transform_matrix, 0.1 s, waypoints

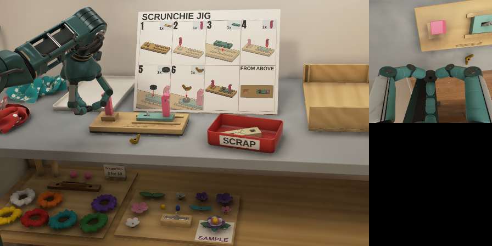R 364 -69 84, 1 0 -100, -51 -86 -1, 23, tips 0 -20 136, 17 10 136, -17 10 136. Camera -575 -635 541, 86 28 -43, 28 -96 -6
matrix: 0.859 -0.512 0.008 0.364 -0.512 -0.859 0.004 -0.069 0.005 -0.008 -1.000 0.084; gripper: 0.023; thumb: 0.000 -0.020 0.136; index: 0.017 0.010 0.136; middle: -0.017 0.010 0.136

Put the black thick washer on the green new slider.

matrix: 0.886 -0.464 0.004 0.384 -0.464 -0.886 0.003 -0.104 0.002 -0.005 -1.000 0.104; gripper: 0.008; thumb: 0.000 -0.018 0.135; index: 0.014 0.009 0.134; middle: -0.012 0.008 0.133
